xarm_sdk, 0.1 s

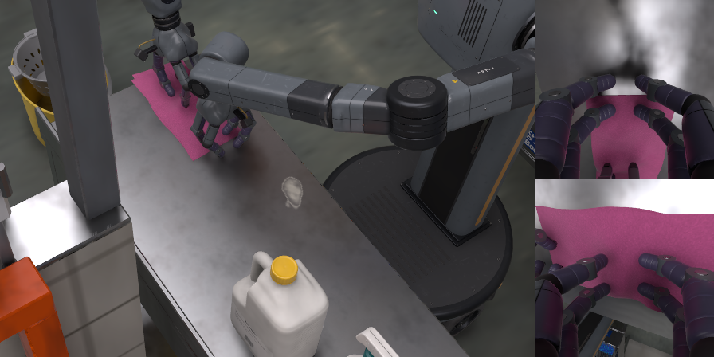R 566 -348 866, -3 34 -94, 6 -94 -34, 38, tips 22 -30 176, 22 27 175, -22 27 175, -22 -30 176. L 568 -186 861, 0 4 -100, 100 1 0, 24, tips 22 22 176, 22 -21 176, -22 -22 176, -22 22 176. Camera 1271 787 2453, -37 -43 -82, -82 58 7
right.set_servo_cartesian([566.3, -348.1, 865.9, -160.0, 0.2, 3.8])
right.set_gripper_position(215)
right.move_thumb(22.3, -30.0, 176.4)
right.move_index(22.1, 27.4, 175.0)
right.move_middle(-22.1, 27.4, 175.0)
right.move_ring(-22.1, -30.3, 176.1)
left.set_servo_cartesian([567.9, -186.4, 860.8, 179.8, -2.2, 90.4])
left.set_gripper_position(134)
left.move_thumb(22.4, 21.7, 175.7)
left.move_index(22.1, -21.4, 175.7)
left.move_middle(-22.1, -21.7, 175.6)
left.move_ring(-22.1, 22.3, 176.1)

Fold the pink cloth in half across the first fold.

right.set_servo_cartesian([562.5, -355.9, 858.7, -159.9, 0.8, 3.7])
right.set_gripper_position(299)
right.move_thumb(22.3, -30.2, 176.4)
right.move_index(22.1, 42.4, 178.0)
right.move_middle(-22.1, 37.4, 178.0)
right.move_ring(-22.1, -30.5, 176.2)
left.set_servo_cartesian([566.4, -192.1, 857.6, 180.0, -2.4, 90.4])
left.set_gripper_position(136)
left.move_thumb(22.4, 21.1, 175.4)
left.move_index(22.1, -22.0, 175.5)
left.move_middle(-22.1, -22.4, 176.7)
left.move_ring(-22.1, 23.8, 176.7)
